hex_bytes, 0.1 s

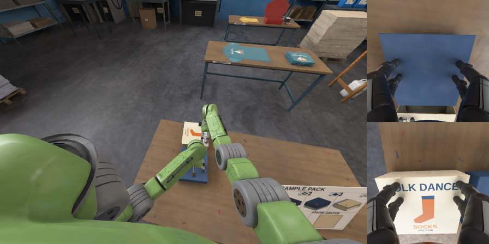R 154 772 483, 0 100 0, -12 0 -99, 113, tips 18 -64 147, 18 65 147, -18 65 147, -18 -64 147. L 61 778 246, 0 100 0, -99 0 12, 112, tips 18 64 147, 18 -64 146, -18 -65 147, -18 63 147. Base. Camera 852, 0 79 61, 100 0 0

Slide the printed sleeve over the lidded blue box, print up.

8008008008008008001E78008008008008008008008008008008008008498077BA8008008001D780080080080080380F8008008008008147EF800800800
